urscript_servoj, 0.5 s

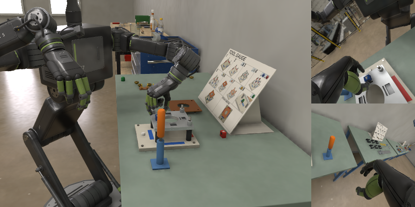R joints 94 76 -66 122 77 -89 48, 430 -331 245, 0 0 -100, 100 -8 0, 41, tips 15 19 124, 24 75 125, 6 75 126, -10 40 66, -21 39 60. L joints 83 17 -78 72 117 -89 -77, 456 5 110, 0 0 -100, 67 74 0, 19, tips 14 -23 124, 15 -71 126, 7 -43 72, -10 -41 63, -21 -39 59. Torso joints 398. Base. Camera 1002 -747 517, -55 75 -37, 80 60 2
servoj([1.6425, 1.3318, -1.1472, 2.1213, 1.3499, -1.5596, 0.8315]) # right
rq_move(147) # right
set_thumb([0.015, 0.019, 0.124]) # right
set_index([0.024, 0.075, 0.125]) # right
set_middle([0.006, 0.075, 0.126]) # right
set_ring([-0.010, 0.040, 0.066]) # right
set_little([-0.021, 0.039, 0.060]) # right
servoj([1.4496, 0.3049, -1.3645, 1.2623, 2.0377, -1.5537, -1.3364]) # left
rq_move(205) # left
set_thumb([0.014, -0.023, 0.124]) # left
set_index([0.015, -0.071, 0.126]) # left
set_middle([0.007, -0.043, 0.072]) # left
set_ring([-0.010, -0.041, 0.063]) # left
set_little([-0.021, -0.039, 0.059]) # left
set_torso([0.398])
set_base([0.000, 0.000, 0.0000])

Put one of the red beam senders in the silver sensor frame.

servoj([1.6424, 1.3327, -1.1471, 2.1208, 1.3503, -1.5591, 0.8306]) # right
rq_move(146) # right
servoj([1.4613, 0.6308, -1.3268, 1.5732, 2.0459, -1.4214, -1.0564]) # left
set_thumb([0.015, -0.023, 0.124]) # left
set_index([0.015, -0.071, 0.125]) # left
set_middle([0.006, -0.044, 0.075]) # left
set_ring([-0.010, -0.041, 0.066]) # left
set_base([0.000, 0.000, -0.0001])
